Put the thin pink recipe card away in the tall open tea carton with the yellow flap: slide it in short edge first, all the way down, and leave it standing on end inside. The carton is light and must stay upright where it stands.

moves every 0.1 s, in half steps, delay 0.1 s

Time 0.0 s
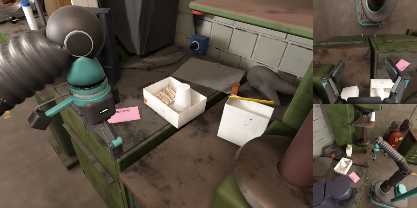C539 R470586325500600500432500574096e392576294

hold
R499502508500502500500
R498506522500504500500
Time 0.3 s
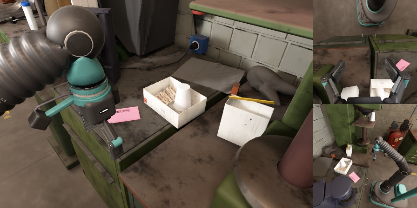C539 R470586326500600500433500574096e392576294

R499512548500508500500
R499520572500514500500
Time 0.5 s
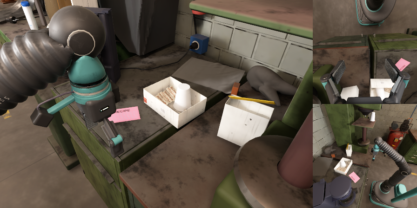C539 R470587330500600500435500576096e393576294

R500528590500518500500
R499532598502518500486
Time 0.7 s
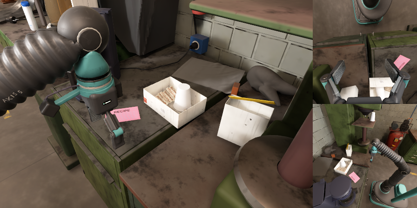C539 R470591342500600499441501581096e396575295

R497534600502520500500
R497536600502520500472
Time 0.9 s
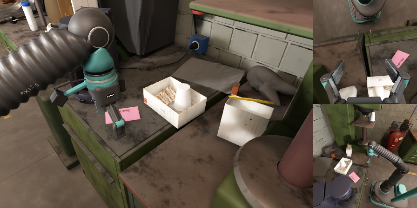C539 R470595352500600499447501585090e399575298

R497538600502520500500
R499542598502520500471
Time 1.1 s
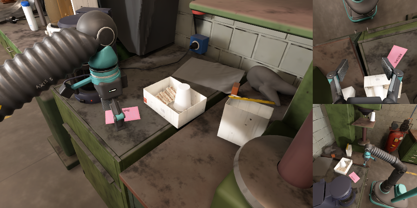C539 R469597360500600499452501588067e403576301

R499544596502520500500
R499546596502518500484
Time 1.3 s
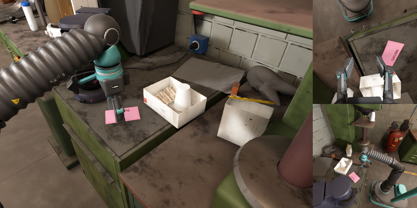C539 R469603373500600499460501591052e406576305

R497550594502518500500
R498556592502520500500
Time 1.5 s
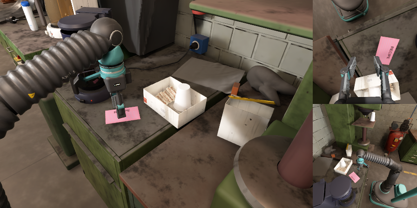C539 R469609383500600499466501594044e409577310

R498558586502520500500
R500560580502518500500
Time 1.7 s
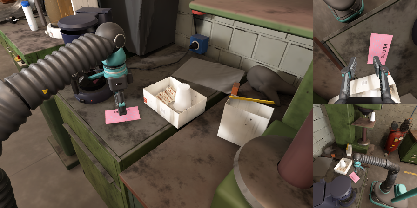C539 R469613389500600499471501596044e412578315

R500552562502516500500
R499540540502512500500
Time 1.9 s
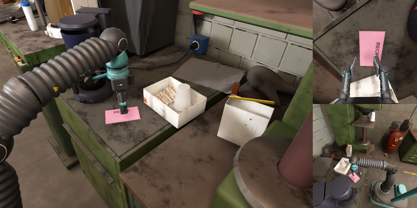C539 R469620397500600499478501598044e414579319

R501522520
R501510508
